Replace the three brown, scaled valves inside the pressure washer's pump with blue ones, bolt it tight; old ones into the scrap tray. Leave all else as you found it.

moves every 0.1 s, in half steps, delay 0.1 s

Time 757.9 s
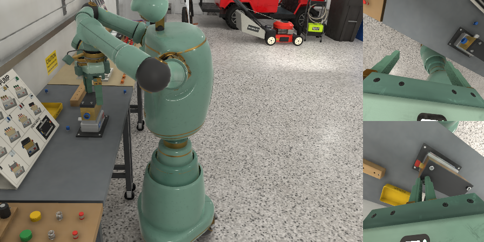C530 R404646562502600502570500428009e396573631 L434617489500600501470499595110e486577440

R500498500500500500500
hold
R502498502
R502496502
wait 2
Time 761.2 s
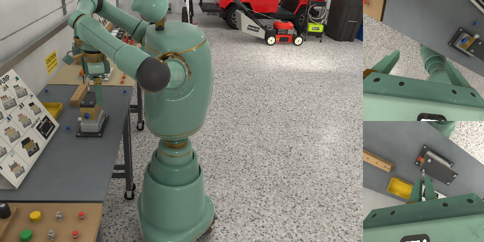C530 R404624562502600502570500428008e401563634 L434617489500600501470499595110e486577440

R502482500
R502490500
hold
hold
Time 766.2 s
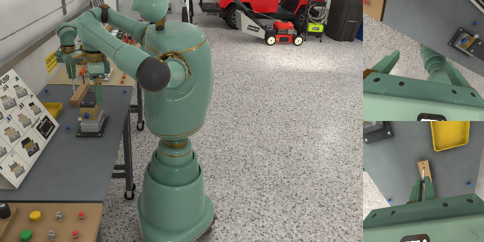C530 R373648602500600497400500496008e403581668 L434617489500600501470499595110e486576440

R501518504
R500508502
hold
hold
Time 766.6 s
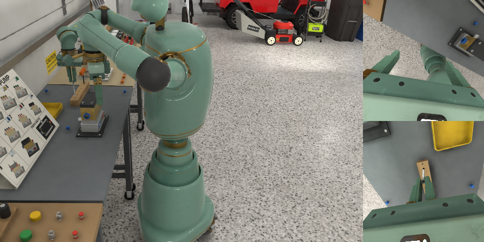C530 R373651602500600497400500496008e403583668 L434617489500600501470499595110e486576440

R502500500
R502502500
R502504498
R500506498500502500500
R500506498
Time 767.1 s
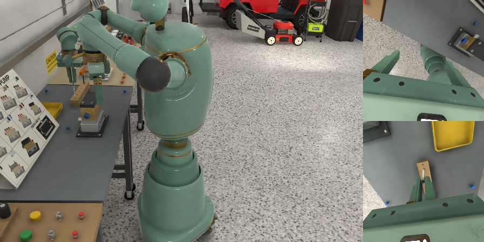C530 R373652602500600497400500496008e403584668 L434617489500600501470499595110e486576440

hold
R502502500
hold
R500502500
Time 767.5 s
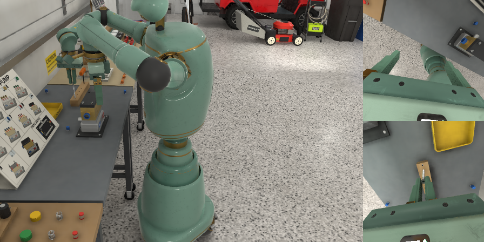C530 R373653602500600497400500497008e402584668 L434617489500600501470499595110e486576440

R500502500
R500502500
R500502500
R500502500
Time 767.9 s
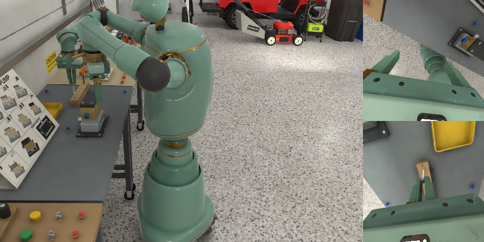C530 R373654602500600497400500497008e402584668 L434617489500600501470499595110e486576440

R502502500
R500498500
hold
R502500500
hold
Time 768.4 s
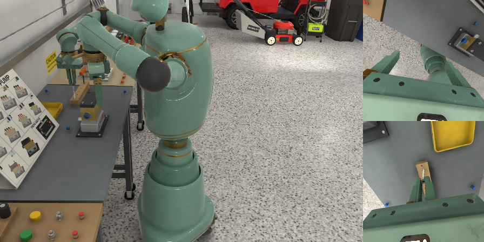C530 R373654602500600497400500497008e402584668 L434617489500600501470499595110e486576440

hold
hold
R500498502
hold
R501498504
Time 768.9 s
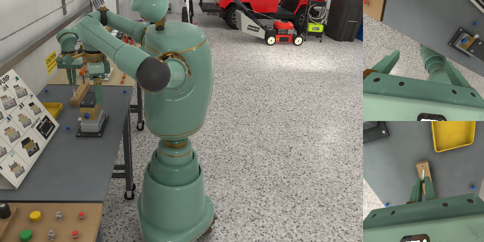C530 R373654602500600497400500497008e402584668 L434617489500600501470499595110e486576440

hold
R502498502
hold
hold
hold
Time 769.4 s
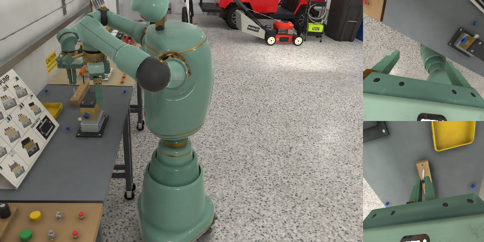C530 R373654602500600497400500497008e402584668 L434617489500600501470499595110e486576440

hold
R500502500
hold
R500502500
R500502500
R502504500
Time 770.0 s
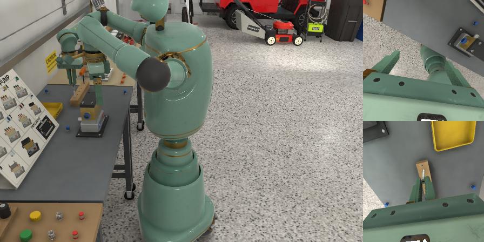C530 R373654602500600497400500497008e402585668 L434617489500600501470499595110e486576440

hold
R500502500
R500504500
R500506500
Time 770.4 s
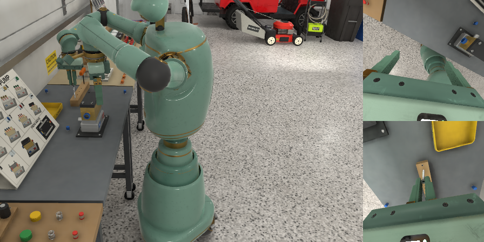C530 R373655602500600497400500497008e402585668 L434617489500600501470499595110e486576440

R500508502
R502510502
R502512500
R500512500
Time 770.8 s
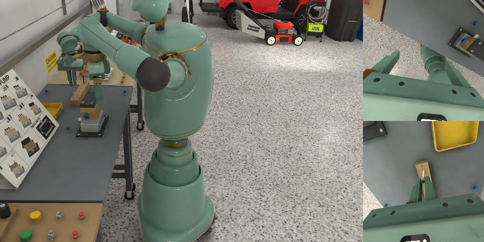C530 R373657602500600497400500497008e402586668 L434617489500600501470499595110e486576440

R500510500
R502508500
R502510500
R500510500
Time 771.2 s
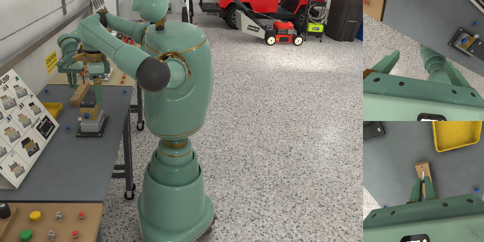C530 R373660602500600497400500497008e401587668 L434617489500600501470499595110e486576440

R500508500
R502504502
R502504502
hold
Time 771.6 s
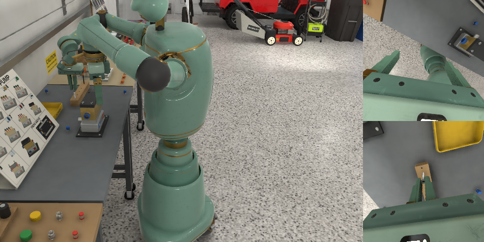C530 R373662602500600497400500497008e401588668 L434617489500600501470499595110e486576440

R500504500
R500504500
R500504500
hold
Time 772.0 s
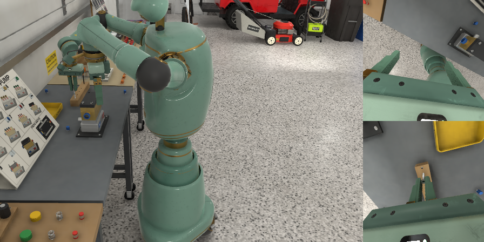C530 R373663602500600497400500497008e401589668 L434617489500600501470499595110e486576440

R500498500
hold
hold
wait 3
R502500500500500500514
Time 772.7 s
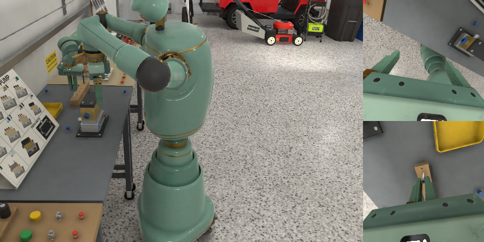C530 R373663602500600497400500497008e401589668 L434617489500600501470499595110e486576440

R502500502500500500511
hold
hold
hold
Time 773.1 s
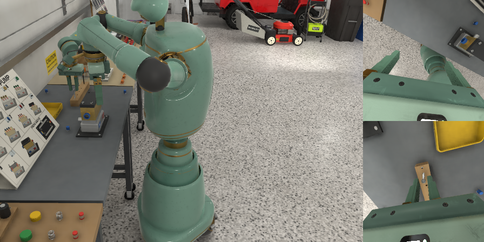C530 R373663602500600497400500497019e401589668 L434617489500600501470499595110e486576440

hold
hold
hold
R500492500
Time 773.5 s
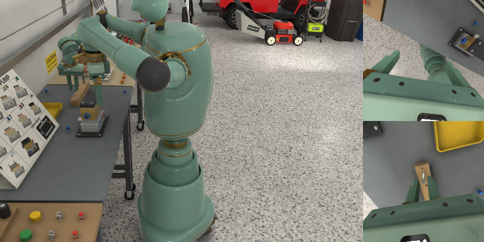C530 R373663602500600497400500497019e401589668 L434617489500600501470499595110e486576440

R502482500
R504472497500502500500
R506466497500508500500
R511470492500520500500
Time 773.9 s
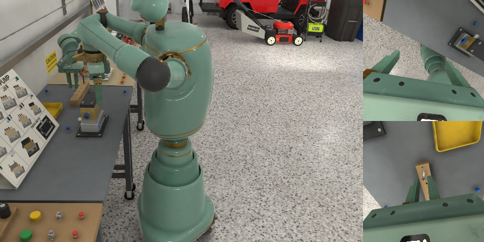C530 R374658602500600497400500498019e402587668 L434617489500600501470499595110e486576440

R516480489500530500500
R515486485500534500500
R515486485500536500500
R517486484502536498500
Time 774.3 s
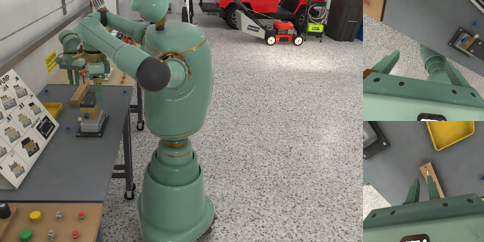C530 R376654599499600497402500521019e402586667 L434617489500600501470499595110e486576440

R517486484500534500500
R517486483500534500500
R517486484500534500500
R515486483500534500500
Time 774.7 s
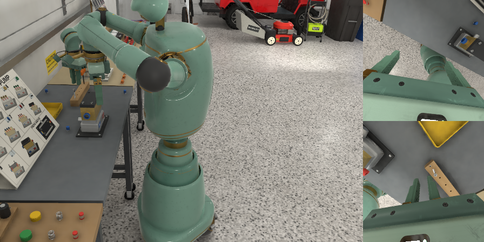C530 R380651596499600497411500546019e401585666 L434617489500600501470499595110e486576440

R515486483500536500500
R515486485500536500500
R515486485500534500500
R517486484500534498500
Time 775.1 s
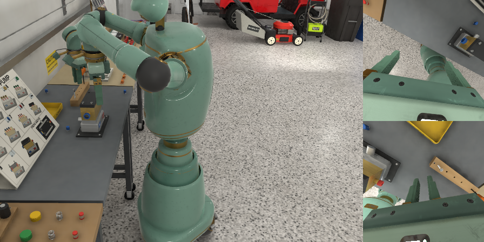C530 R383648592498600498427500569019e400584663 L434617489500600501470499595110e486576440

R517486483500534498500
R515488483500534500500
R515488485500536500500
R518486486500536500500
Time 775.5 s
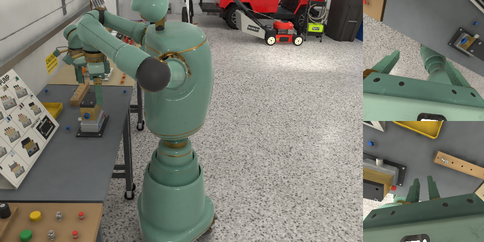C530 R386645588498600498448500585019e399583661 L434617489500600501470499595110e486576440

R517486484500534500500
R517486484500534500500e497488484
R517488484502534498500
R517488484502534500500
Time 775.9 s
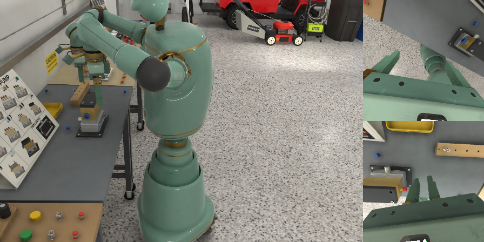C530 R390642585498600499473500596019e398582658 L434617489500600501470499595110e486576440

R515488485500536500500
R516490487498536500500
R518494486500534500500
R517498484500534500500
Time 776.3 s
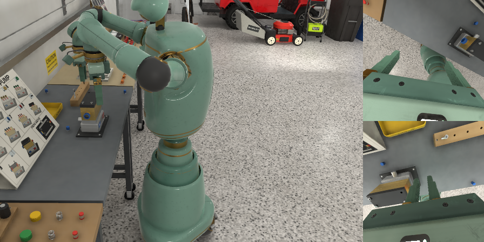C530 R394640582498600500500500600019e397581655 L434617489500600501470499595110e486576440

R515500485500534498500
R515500485500534498500
R517500484500536500500
R517500484500536500500
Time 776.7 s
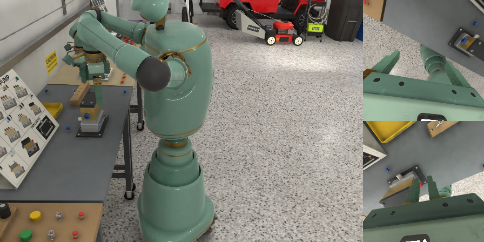C530 R397640578498600500526500596019e396582651 L434617489500600501470499595110e486576440

R517500484500534500500
R515498485500534500500
R515498485500534500500
R515500485498534500500
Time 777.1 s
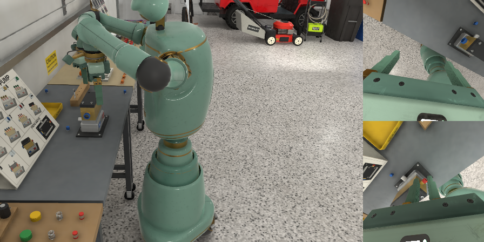C530 R400640575498600501551500586019e394583647 L434617489500600501470499595110e486576440

R517500484498534500500
R517500484500536498500
R517500483500536498500
R517500483500534500500
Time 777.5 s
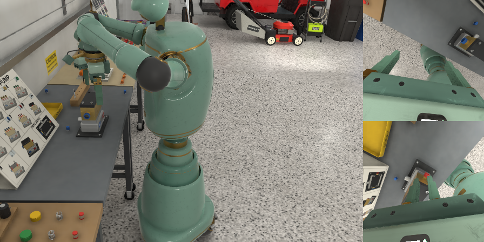C530 R404640571499600501573500569019e393585643 L434617489500600501470499595110e486576440

R517500484500534500500
R517500484500534500500
R515500485500534500500
R515498485500536500500
